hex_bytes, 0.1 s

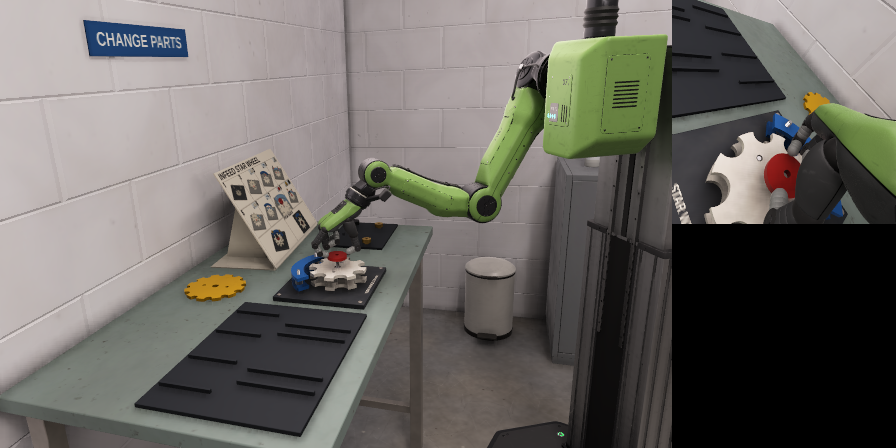R -18 437 1179, 0 100 0, -97 0 -26, 26, tips 16 18 107, 16 75 108, 6 45 63, -10 43 56. Base. Camera 512, -1 29 96, 100 5 0

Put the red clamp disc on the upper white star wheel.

81080480180484B852E1F800800800800800800800800800800800800800800800
